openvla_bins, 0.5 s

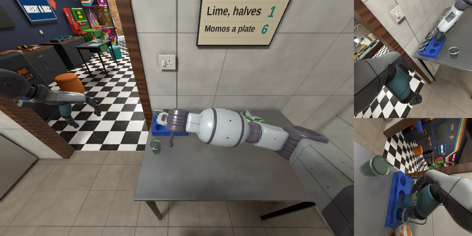R -30 37 697, 33 23 92, -84 -36 39, 50, tips 22 21 153, 30 90 154, 5 93 154. L -432 1 565, 0 73 68, -57 56 -60, 80, tips 22 -8 153, 30 -108 155, 5 -108 154. Base. Head 0 43. Camera 1501, 0 -73 -68

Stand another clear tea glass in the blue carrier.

113 115 164 128 128 128 75 128 128 128 128 128 128 128 128 128 128 128 128 128 128 128 170 128 128 128 128 128 128 128 128 128 128 128 128 128 128
